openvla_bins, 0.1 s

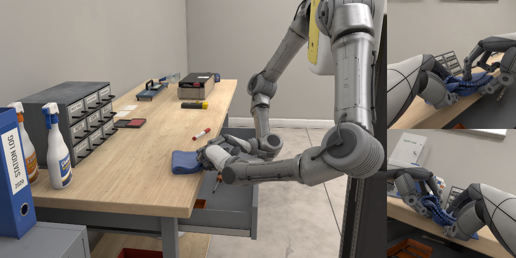R 68 109 1313, -77 63 -11, -62 -77 -15, 28, tips 15 28 134, 25 73 136, 7 73 135, -11 43 71. L 41 120 1263, -39 43 81, 57 80 -15, 12, tips 16 -37 134, 25 -66 136, 7 -65 136, -11 -45 64. Camera 688, -3 -95 -32

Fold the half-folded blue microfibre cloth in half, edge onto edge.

128 127 127 128 128 128 50 128 129 128 128 126 128 128 127 128 128 128 128 128 128 128 128 128 128 25 128 128 128 128 128 128 128 127 129 128 128 128
